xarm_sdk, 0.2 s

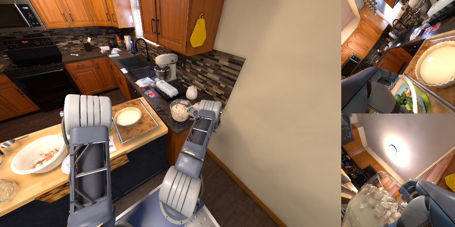R 602 -547 1054, 82 26 -51, 48 15 86, 62, tips 11 -2 104, 20 74 91, 4 72 93, -11 72 91. L 822 15 1139, 25 -7 -97, -93 25 -26, 81, tips 13 10 103, 18 -89 104, 3 -89 105, -11 -90 102. Camera 131 -48 1702, 60 -41 -69, -56 -83 0
right.set_servo_cartesian([602.1, -547.5, 1054.5, 120.4, 0.1, 107.5])
right.set_gripper_position(657)
right.move_thumb(11.2, -2.0, 104.1)
right.move_index(19.6, 74.3, 90.8)
right.move_middle(4.0, 71.5, 93.5)
right.move_ring(-11.4, 72.1, 91.2)
left.set_servo_cartesian([822.2, 15.1, 1139.5, -165.1, 0.0, -105.1])
left.set_gripper_position(850)
left.move_thumb(12.6, 10.3, 103.3)
left.move_index(17.8, -89.0, 104.3)
left.move_middle(3.4, -89.5, 105.3)
left.move_ring(-10.6, -90.1, 102.1)

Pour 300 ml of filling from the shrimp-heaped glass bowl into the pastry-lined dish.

right.set_servo_cartesian([605.3, -546.4, 1050.8, 122.5, -0.2, 107.4])
right.set_gripper_position(648)
right.move_thumb(11.0, -1.9, 104.2)
right.move_index(19.6, 73.6, 90.3)
right.move_middle(4.0, 71.3, 93.4)
right.move_ring(-11.4, 70.7, 90.9)
left.set_servo_cartesian([822.3, 15.2, 1139.5, -165.1, 0.0, -105.1])
